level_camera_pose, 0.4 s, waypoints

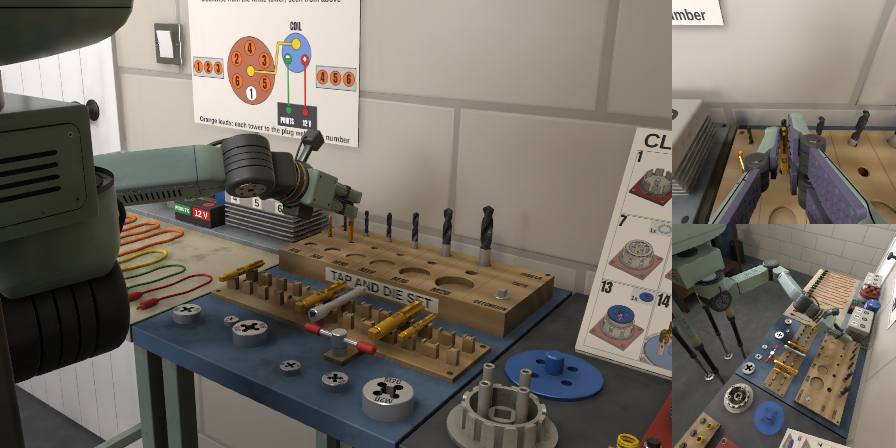R 19 307 1093, 56 41 72, 79 0 -61, 7. Base. Camera 416, 0 30 95, 100 -1 0
R505577523556541572579500439007 B500500500

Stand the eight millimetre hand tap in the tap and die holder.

R505577524556538573579501439000
